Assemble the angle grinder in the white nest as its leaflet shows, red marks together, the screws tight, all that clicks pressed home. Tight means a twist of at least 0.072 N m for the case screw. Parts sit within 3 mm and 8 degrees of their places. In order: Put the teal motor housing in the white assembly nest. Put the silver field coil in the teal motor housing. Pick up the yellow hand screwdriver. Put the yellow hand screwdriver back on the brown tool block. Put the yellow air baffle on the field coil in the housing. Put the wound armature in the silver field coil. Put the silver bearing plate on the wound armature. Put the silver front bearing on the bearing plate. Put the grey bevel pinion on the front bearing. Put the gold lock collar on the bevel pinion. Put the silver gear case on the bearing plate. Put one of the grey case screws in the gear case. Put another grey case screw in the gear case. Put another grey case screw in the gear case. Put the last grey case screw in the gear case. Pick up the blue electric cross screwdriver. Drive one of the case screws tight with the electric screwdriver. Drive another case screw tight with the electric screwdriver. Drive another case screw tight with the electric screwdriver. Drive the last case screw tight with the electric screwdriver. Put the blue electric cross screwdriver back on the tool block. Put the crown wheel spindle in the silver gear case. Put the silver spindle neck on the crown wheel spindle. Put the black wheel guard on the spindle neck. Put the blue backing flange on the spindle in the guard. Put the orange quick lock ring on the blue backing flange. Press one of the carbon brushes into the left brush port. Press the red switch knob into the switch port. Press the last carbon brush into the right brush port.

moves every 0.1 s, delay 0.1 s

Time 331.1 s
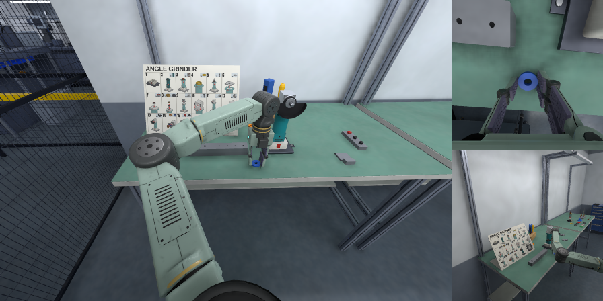C539 R533617376500600500599500513036e462568322 E509539

hold
R500496500501500500500
R501487500504501499500
R503480500511502498500
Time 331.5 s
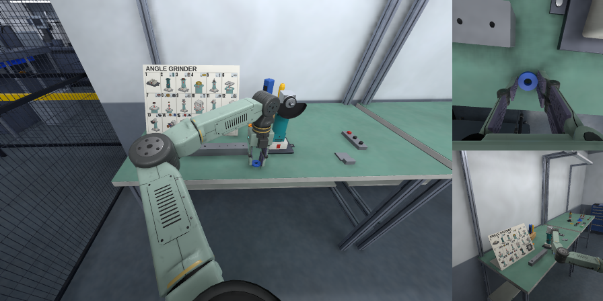C539 R533617376500600501599500513036e462568321 E509539

R506478500520503497500
R509479499526504497500
R510479498528504497500e479492483
R511478498529504498500e483493486
